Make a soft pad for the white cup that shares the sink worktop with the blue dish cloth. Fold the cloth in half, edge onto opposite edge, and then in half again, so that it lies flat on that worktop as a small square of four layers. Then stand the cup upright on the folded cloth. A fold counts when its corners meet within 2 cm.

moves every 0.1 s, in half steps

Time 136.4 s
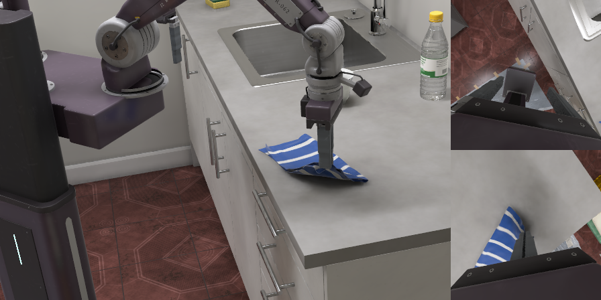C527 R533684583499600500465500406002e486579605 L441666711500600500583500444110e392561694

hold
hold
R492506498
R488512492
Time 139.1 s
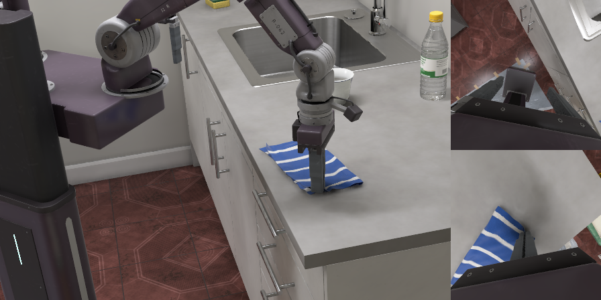C527 R528695578499600497465497406002e488583601 L441666711500600500583500444110e392561694

R494498492
R495498490500500500520
R495498490
R493498489500500500510
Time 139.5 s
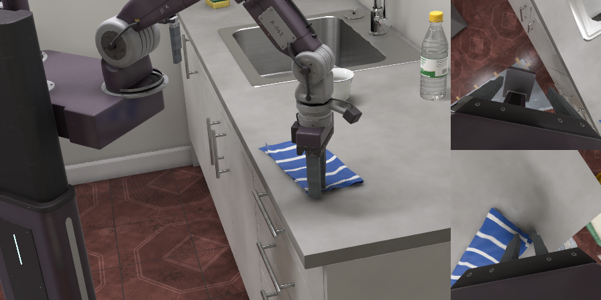C527 R528695576499600498465498406029e487583600 L440666711500600500583500444110e392561694

R494498487
R495498490
R496500494
hold
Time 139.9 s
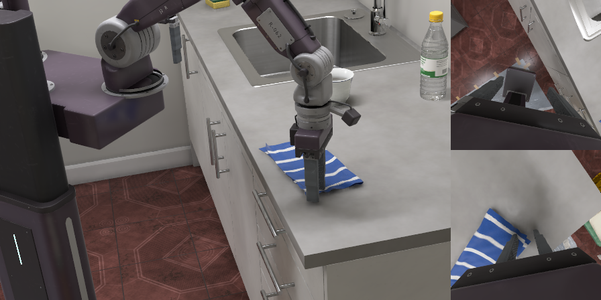C527 R527695573499600498465498406039e487583599 L440666711500600500583500444110e392561694

hold
hold
R499488502
R499476502
R497472501
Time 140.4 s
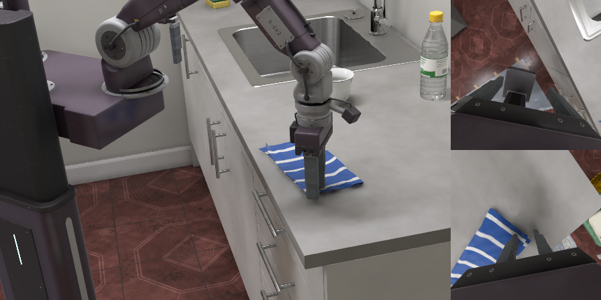C527 R527693573499600498465498406039e486582599 L441666711500600500583500444110e392561694

R497474501
R497482501
hold
hold
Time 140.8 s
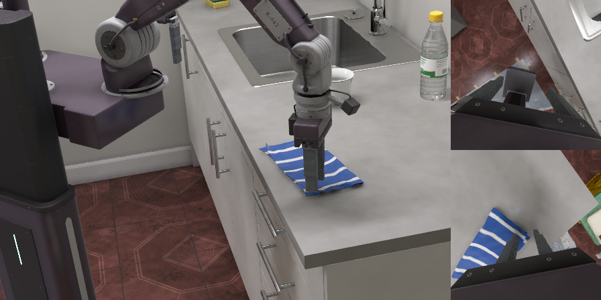C527 R526689573499600498465498406039e485580600 L440666711500600500583500444110e392561694

hold
R499500502500490500500
R501502504500478500496
R501502509500464500500
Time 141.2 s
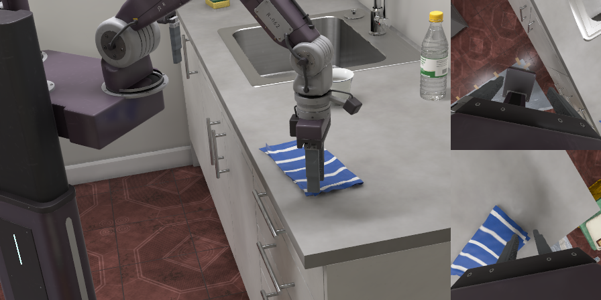C527 R527690574499600498475498403035e485580600 L440666711500600500583500444110e392561694

R501504511502452501494
R501504511502446501500
R501506511502444501497
R501506511502444501500
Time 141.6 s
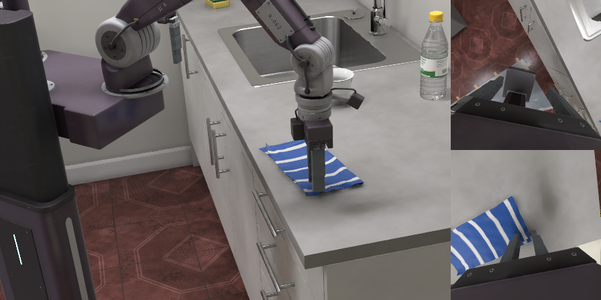C527 R527691576499600499509499400029e486581601 L441666711500600500583500444110e392561694

R501506511503448499500
R499504508503458499500
R498502506500470500500
R499500504500484500500
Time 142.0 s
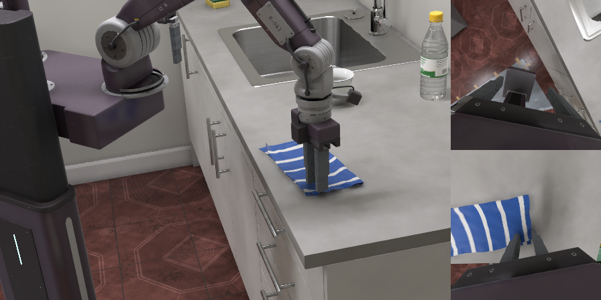C527 R528692577500600500541500409029e486581601 L440666711500600500583500444110e392561694

hold
hold
hold
R497502501
R497506503
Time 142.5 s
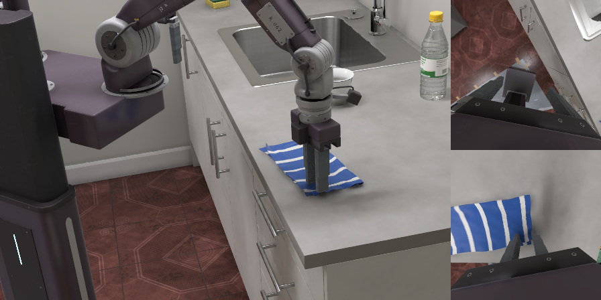C527 R528693577500600500542500409029e486581601 L440666711500600500583500444110e392561694

R496510505
R497510503
R497508501
R500508500
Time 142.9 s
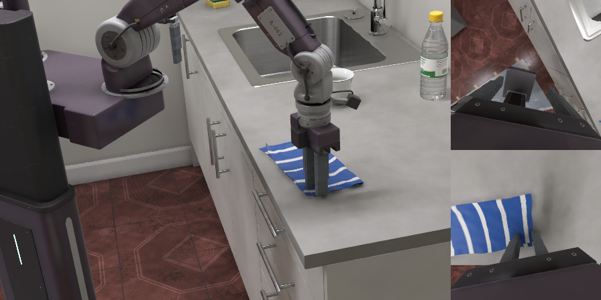C527 R527695578500600500542500409029e487582600 L441666711500600500583500444110e392561694

R499508502
R497498501
hold
hold
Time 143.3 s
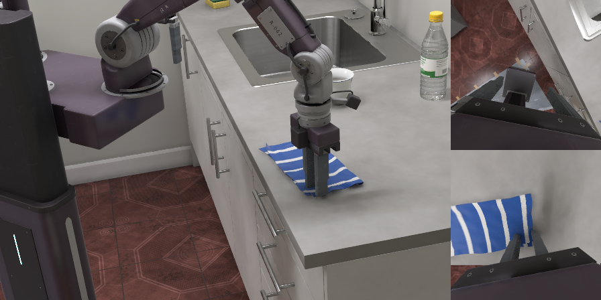C527 R527695578500600500542500409029e487582600 L441666711500600500583500444110e392561694

hold
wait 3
R500500500
R499502502500500500492
R499504502
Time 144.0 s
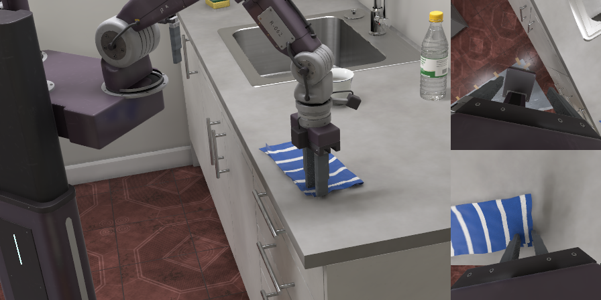C527 R528695578500600500542500409029e487583600 L440666711500600500583500444110e392561694

hold
hold
R497502501500500500492
R497504501
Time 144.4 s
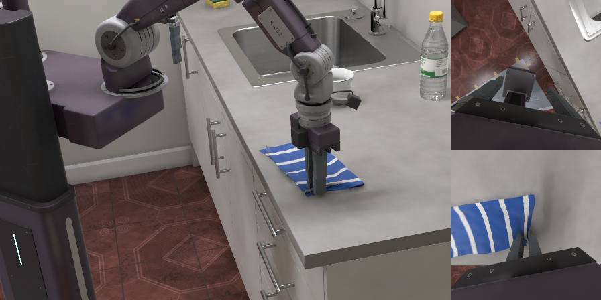C527 R528695578500600500542500409013e487583600 L440666711500600500583500444110e392561694

R497504501500500500494
hold
R498504499500500500497
hold
R498504499500500500497
